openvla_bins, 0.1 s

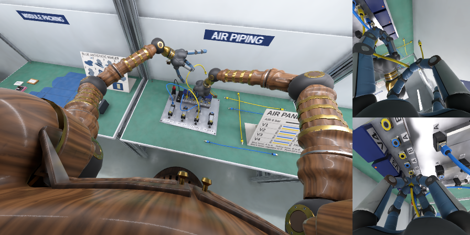R 157 -177 989, -29 29 91, -95 5 -31, 9, tips 0 -13 178, 14 0 178, 1 15 178, -15 0 178. L 119 -352 853, 80 23 56, -22 -75 62, 0, tips 0 8 163, 116 0 177, -2 -9 164, -129 0 171. Base. Camera 870, 0 -50 -87

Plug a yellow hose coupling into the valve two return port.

128 128 128 128 128 128 0 128 128 128 128 128 128 128 128 128 128 128 128 128 128 128 128 128 128 0 128 128 128 128 128 128 128 128 128 128 128 128 128 128 128
